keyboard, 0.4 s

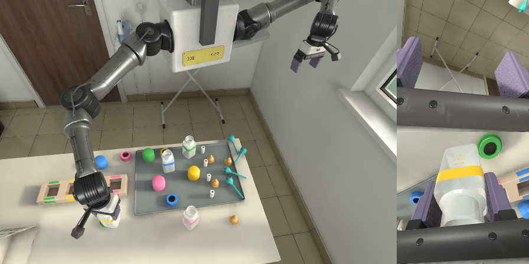R -265 759 287, 0 100 0, -99 0 15, 51. L 478 512 836, 0 100 0, -92 0 -40, 94. Base. Camera 940, 4 76 65, 100 -5 0

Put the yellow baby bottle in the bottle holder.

R> a16 r4 w14 q2 x10
